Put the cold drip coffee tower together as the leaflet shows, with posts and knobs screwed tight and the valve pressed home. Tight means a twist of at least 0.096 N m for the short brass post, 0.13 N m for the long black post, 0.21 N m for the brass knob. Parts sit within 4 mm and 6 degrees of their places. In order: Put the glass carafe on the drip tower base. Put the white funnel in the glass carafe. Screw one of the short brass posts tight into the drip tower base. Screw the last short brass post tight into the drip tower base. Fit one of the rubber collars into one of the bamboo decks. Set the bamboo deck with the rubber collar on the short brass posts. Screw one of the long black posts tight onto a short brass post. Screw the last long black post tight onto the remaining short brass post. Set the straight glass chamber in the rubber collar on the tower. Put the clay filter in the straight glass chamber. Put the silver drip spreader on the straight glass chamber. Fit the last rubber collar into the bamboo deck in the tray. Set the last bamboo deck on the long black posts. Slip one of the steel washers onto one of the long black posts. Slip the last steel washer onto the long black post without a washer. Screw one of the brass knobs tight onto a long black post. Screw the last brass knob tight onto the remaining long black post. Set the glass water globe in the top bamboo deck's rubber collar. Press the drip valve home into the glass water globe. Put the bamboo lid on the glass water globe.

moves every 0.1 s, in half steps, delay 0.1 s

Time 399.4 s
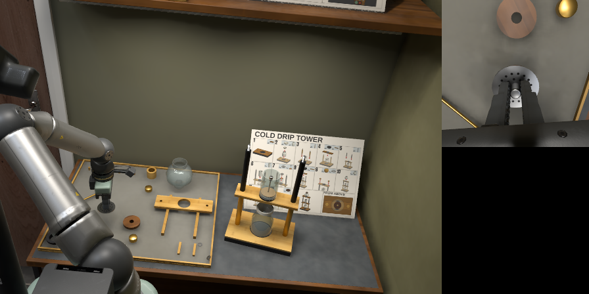C535 R427756516500600501513501401013e394636455

R555430482
R553430482
R555432482e526460475
R563440481
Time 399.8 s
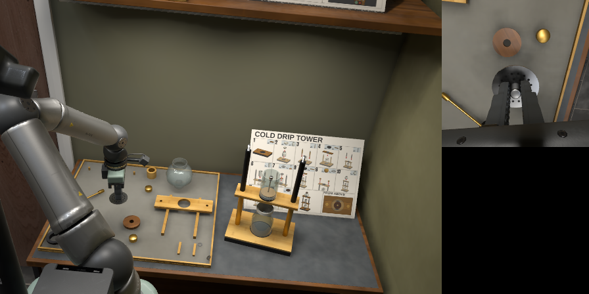C535 R439740511499600501513501401013e402625449

R570450484
R577456486
R581458485e536478505
R581460487
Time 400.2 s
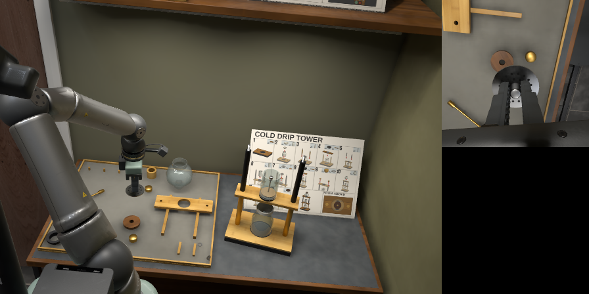C535 R456726507499600500513500401013e410618447

R582462489
R581460487
R581460487
R581460487e537490509
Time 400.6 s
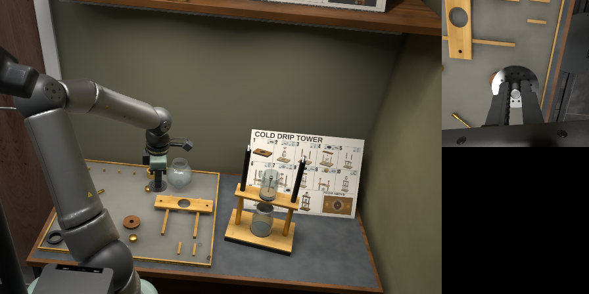C535 R472718505500600500513500401013e419613448

R581462487
R581460487
R581460487
R582460489
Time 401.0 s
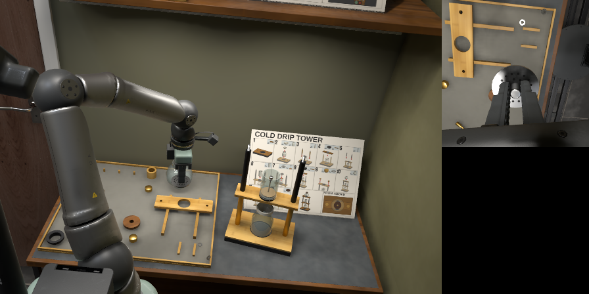C535 R492708501500600500513500401013e428611450

R582460489e542498518
R583462487
R583464487
R584470489
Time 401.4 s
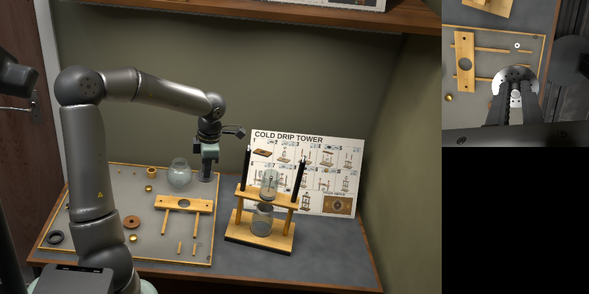C535 R510699499500600500513500401013e438610453

R584480490e551514530
R589490493
R590498495
R592500495
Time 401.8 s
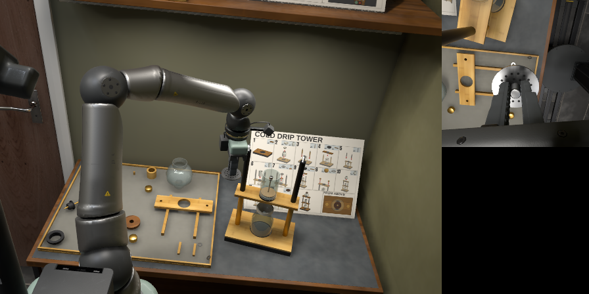C535 R527695497499600500513500401013e450612460

R590502497
R582502504e562532531
R570502515
R550502534
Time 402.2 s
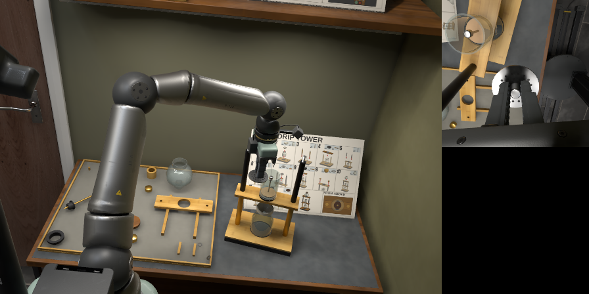C535 R547695496499600500513500401013e465618467

R534502551
R524504560
R521508558
R518518545
